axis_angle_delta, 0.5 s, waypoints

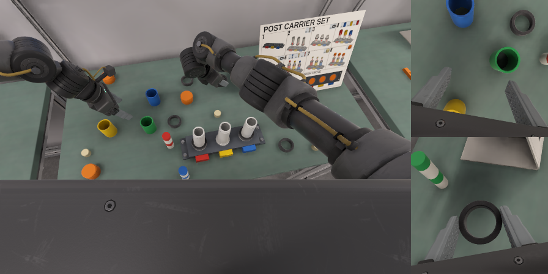R 660 -63 96, 38 -50 -78, -80 -60 0, 58. L 491 301 132, 20 -28 -94, -82 -58 0, 78. Base. Camera 110 0 713, 41 0 -91, 0 -100 0

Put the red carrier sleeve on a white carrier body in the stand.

right position: 0.0 0.2 0.0; rotation: -0.48 -0.16 0.86 0.2; gripper: 4.8
left rotation: -0.83 -0.54 -0.13 0.2
base: 2.3 0.1 6.8
